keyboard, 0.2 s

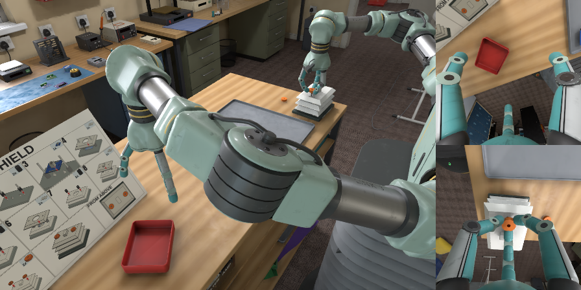R 340 537 996, 0 100 0, -42 0 91, 20, tips 0 -17 147, 16 9 146, -16 9 147. L -150 435 456, 0 100 0, 54 0 84, 142, tips 0 82 147, 71 -41 147, -71 -41 147. Base. Camera 655, -3 62 78, 100 5 0

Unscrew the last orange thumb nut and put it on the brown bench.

R> a18 r11 w10 e10 x15
